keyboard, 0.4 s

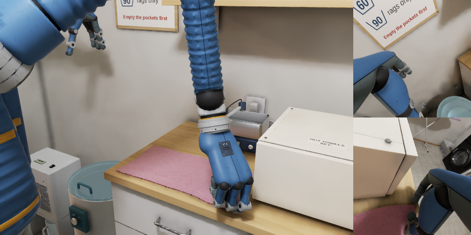R 138 577 820, -9 97 23, 36 25 -90, 15, tips 30 46 176, 32 104 178, 11 70 120, -18 64 106. L -399 228 1461, 0 100 0, -53 0 -85, 154, tips 26 17 196, 37 -167 198, 7 -168 200, -22 -169 194. Camera 600, 0 36 93, 100 1 0

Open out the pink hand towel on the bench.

R> a13 r44 w13 q1
